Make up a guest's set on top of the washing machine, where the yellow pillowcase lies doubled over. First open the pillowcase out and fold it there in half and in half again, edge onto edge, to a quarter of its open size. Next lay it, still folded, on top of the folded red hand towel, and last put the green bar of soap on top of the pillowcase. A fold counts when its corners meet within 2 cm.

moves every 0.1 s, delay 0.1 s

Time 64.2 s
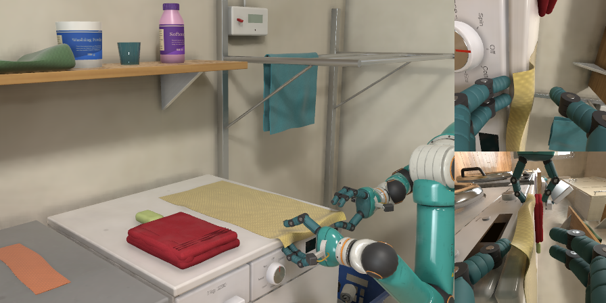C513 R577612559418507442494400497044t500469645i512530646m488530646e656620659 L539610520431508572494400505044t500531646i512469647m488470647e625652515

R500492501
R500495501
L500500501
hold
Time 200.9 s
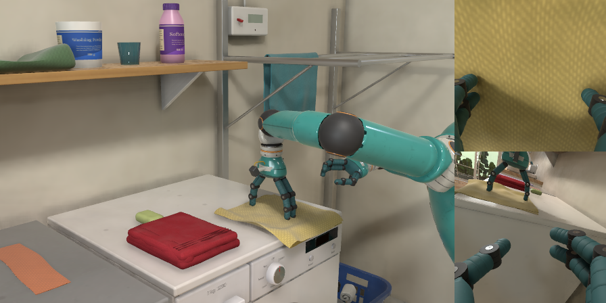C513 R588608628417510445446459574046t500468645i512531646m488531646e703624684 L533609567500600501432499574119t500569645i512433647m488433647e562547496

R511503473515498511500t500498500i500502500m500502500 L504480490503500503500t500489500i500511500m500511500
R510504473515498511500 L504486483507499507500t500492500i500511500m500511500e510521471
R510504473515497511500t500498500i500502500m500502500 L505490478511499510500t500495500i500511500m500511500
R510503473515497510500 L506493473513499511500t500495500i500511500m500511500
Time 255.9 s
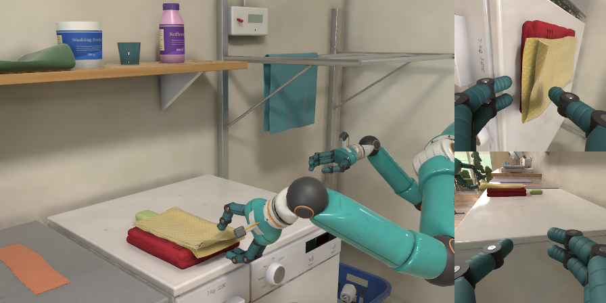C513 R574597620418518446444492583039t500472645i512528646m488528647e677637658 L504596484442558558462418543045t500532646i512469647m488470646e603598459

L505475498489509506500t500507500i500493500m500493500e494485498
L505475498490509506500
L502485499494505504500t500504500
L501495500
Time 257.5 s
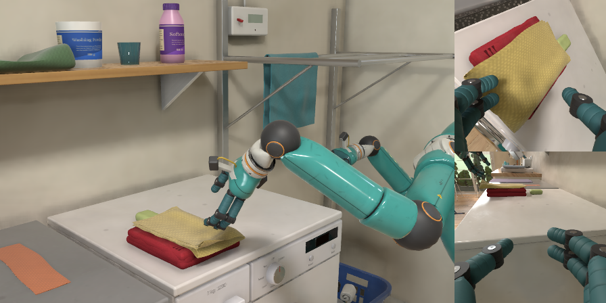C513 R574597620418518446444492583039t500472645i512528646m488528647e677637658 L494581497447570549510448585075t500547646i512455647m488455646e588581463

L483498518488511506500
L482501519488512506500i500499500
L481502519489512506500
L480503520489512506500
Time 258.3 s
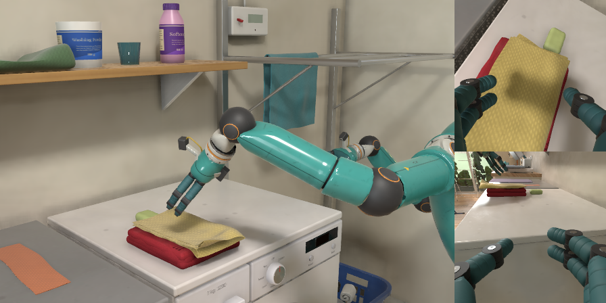C513 R574597620418518446444492583039t500472645i512528646m488528647e677637658 L476584514451577541547484587078t500548646i512453647m488453646e572568475

L478505523489512505500
L478504523489512505500
L480503521490511506500
L488502513494507504500
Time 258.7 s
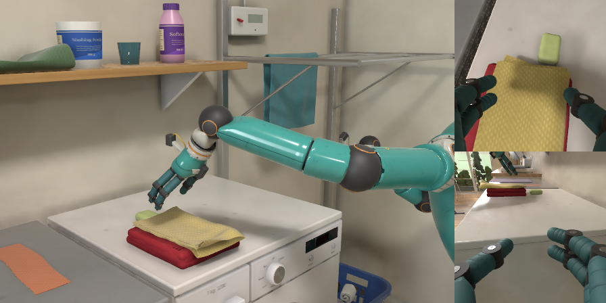C513 R574597620418518446444492583039t500472645i512528646m488528647e677637658 L467586524452580537563501578078t500548646i512453647m488453646e565558485

hold
hold
hold
L489502488495495503500t500497500i500503500m500503500
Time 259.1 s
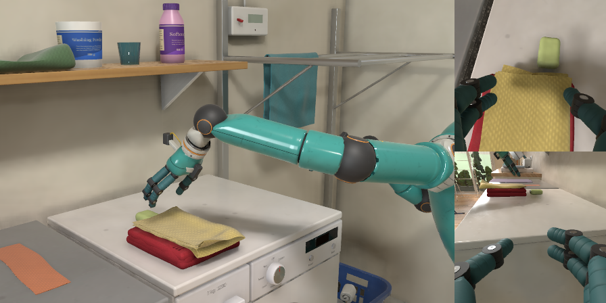C513 R574597620418518446444492583039t500472645i512528646m488528647e677637658 L466586525452580537564503576078t500548646i512453647m488453646e565557486

L478503476491490506500t500496500
L473504472489489507500t500497500i500503500m500503500
L474505473489489507500t500497500i500505500m500505500
L477505477490490506500t500496500i500505500m500505500
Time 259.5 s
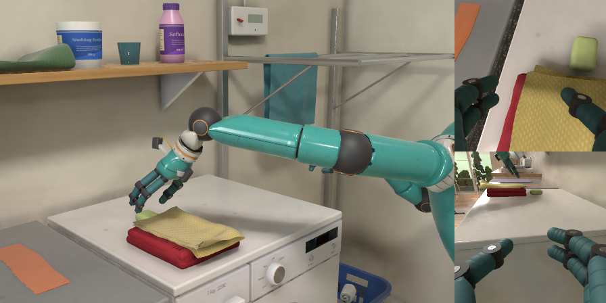C513 R574597620418518446444492583039t500472645i512528646m488528647e677637658 L455588513441579517551520583070t500544646i512457647m488456646e563552491

L481506481492491506500t500496500i500505500m500505500
L486509487495495504500t500499500i500501500m500501500
L490513492t500494500i500505500m500505500
L492514496t500498500i500502500m500502500
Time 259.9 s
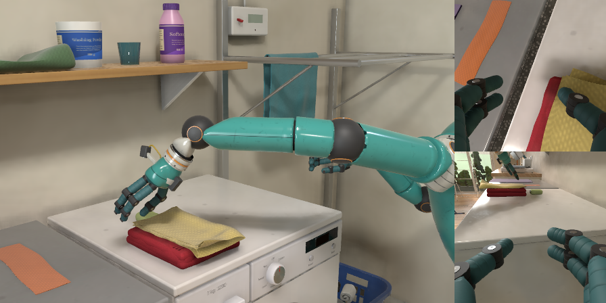C513 R574597620418518446444492583039t500472645i512528646m488528647e677637658 L449593507436577506543529585062t500540646i512461647m488461646e561548497

L494513499t500492499i500506499m500506499
L497508500t500501500i500499500m500499500
Lm500499500
hold
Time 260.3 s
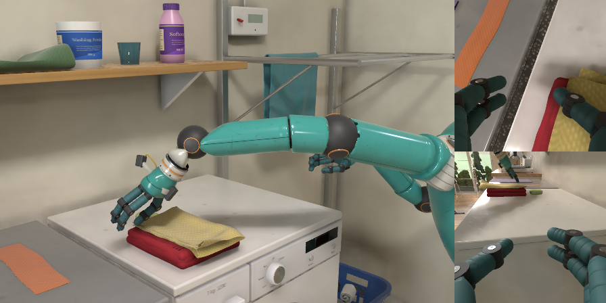C513 R574597620418518446444492583039t500472645i512528646m488528647e677637658 L447596506436577506543529585058t500538645i512463647m488463646e559548501

L500500500
hold
hold
L501502501
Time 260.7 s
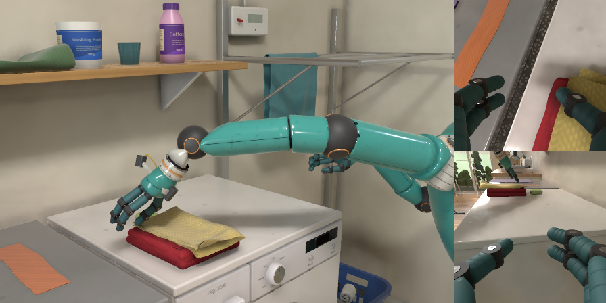C513 R574597620418518446444492583039t500472645i512528646m488528647e677637658 L447596506436577506543529585060t500539646i512462647m488462646e559548501

L502504501
L501505500
L500505500
hold
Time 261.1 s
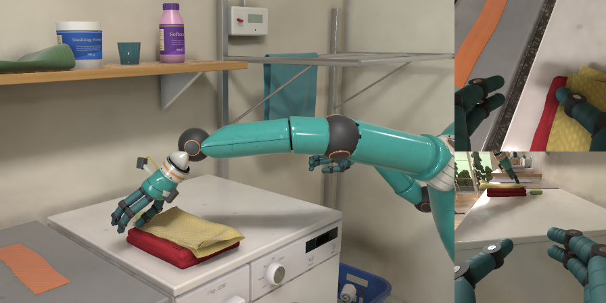C513 R574597620418518446444492583039t500472645i512528646m488528647e677637658 L448598507436577506543529585059t500539645i512462647m488462646e560548500

hold
hold
L499502501
L499502502
L499502503
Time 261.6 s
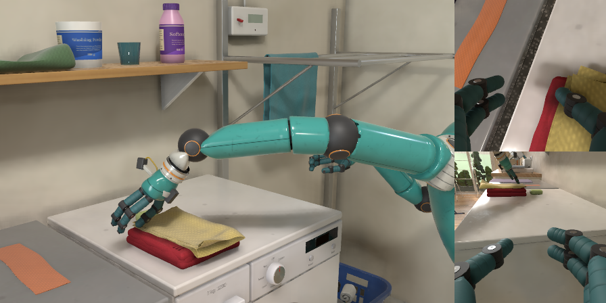C513 R574597620418518446444492583039t500472645i512528646m488528647e677637658 L448598507436577506543529585058t500538645i512462647m488462646e559548500

L498502503t500502500
L498501504
L498501504t500503500
L498501504t500504500
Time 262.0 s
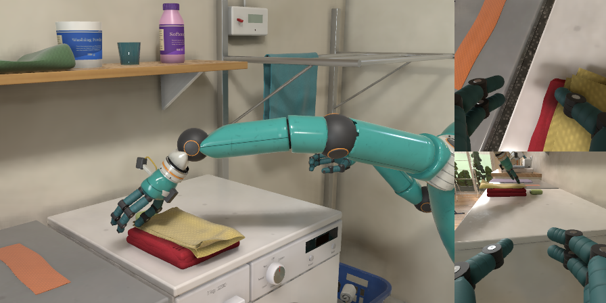C513 R574597620418518446444492583039t500472645i512528646m488528647e677637658 L447598508436577506543529585058t500538645i512462647m488462646e559548502

L499501503t500504501
L499501502
hold
hold
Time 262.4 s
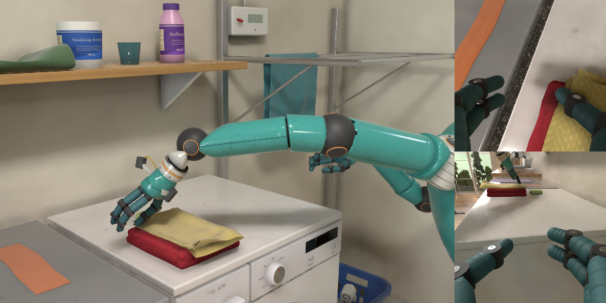C513 R574597620418518446444492583039t500472645i512528646m488528647e677637658 L447598509436577506543529585059t500539645i512462647m488462646e559548503

hold
Lt500504500
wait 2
L500494500
L501487499
L504484496504498499500t500501500
L509485493509496498500t500498500
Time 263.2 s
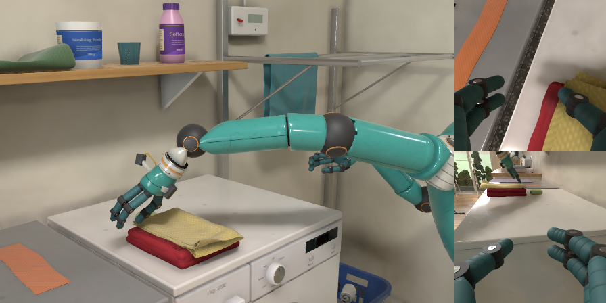C513 R574597620418518446444492583039t500472645i512528646m488528647e677637658 L447594509436577507543528586063t500542646i512462647m488462646e559547501

L512486490513494497500t500497500
L514488489515493496500
L516489488516493496500
L516490488516493496500
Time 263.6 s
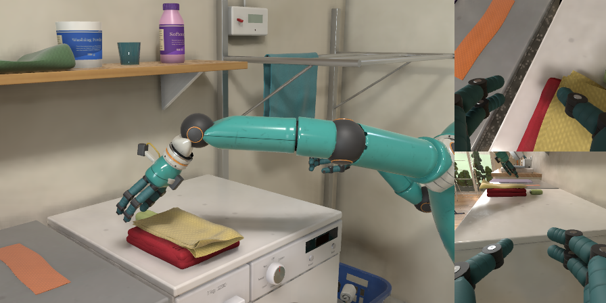C513 R574597620418518446444492583039t500472645i512528646m488528647e677637658 L452588505439577516536509593060t500540646i512462647m488462646e563554490

L517491486515493496500
L518492486515493496500i500501500
L519495486516493496500t500499500
L520497486516493496500
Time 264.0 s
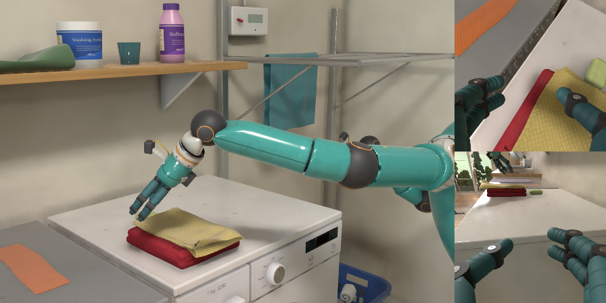C513 R574597620418518446444492583039t500472645i512528646m488528647e677637658 L460583499440575528526485595060t500539646i512462647m488462646e567563481

L521498485516493496500t500496500i500503500m500503500
L522499484516493496500t500499500i500501500m500500501
L522500484516493496500t500495499i500504499m500504500
L521500485515493496500t500499500i500501500m500501500
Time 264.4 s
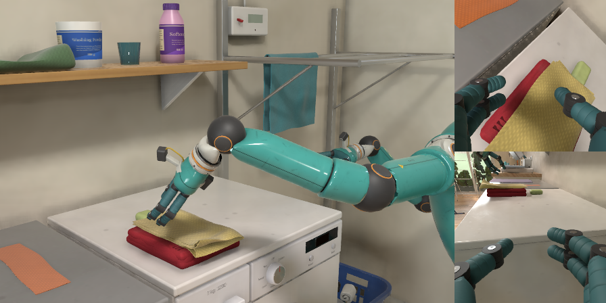C513 R574597620418518446444492583039t500472645i512528646m488528647e677637658 L470582493440570539514461591056t500537646i512464647m488463647e574572472

L521500486515493496500
L521500485516494496500
L522501484516494496500
L521501485516493496500t500499500
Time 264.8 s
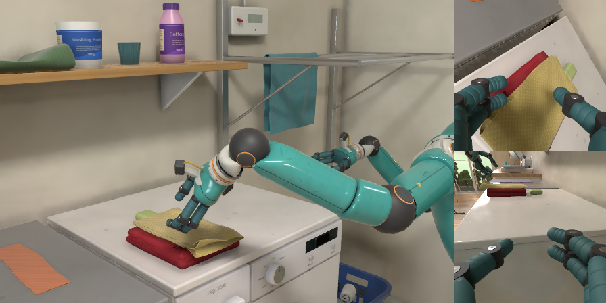C513 R574597620418518446444492583039t500472645i512528646m488528647e677637658 L479582486439563549503440580054t500536646i512465647m488465647e582580467

L521502487516493496500i500501500m500501500
L519505488516493496500
L517508490516493496500
L515510491516493496500
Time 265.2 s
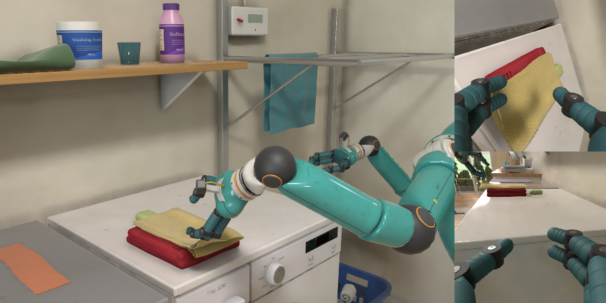C513 R574597620418518446444492583039t500472645i512528646m488528647e677637658 L488583481437553556491423563053t500535646i512465647m488465647e590589463

L513512493516494496500
L511515495515494496500
L510519497515493496500
L509521498515493496500
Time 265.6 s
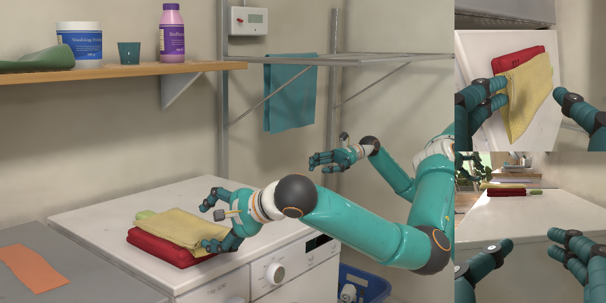C513 R574597620418518446444492583039t500472645i512528646m488528647e677637658 L493589478434543561481411542052t500535646i512466647m488465647e597599462

L507521499514494497500
L503521501511496498500
L499522504506497498500
L496520505502499499500
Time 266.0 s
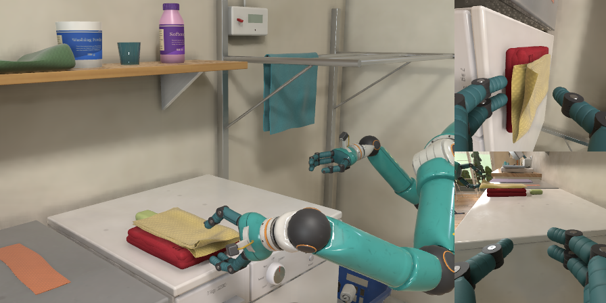C513 R574597620418518446444492583039t500472645i512528646m488528647e677637658 L495598478430534563475406523052t500535646i512466647m488465647e602608465

L497513504
hold
hold
hold
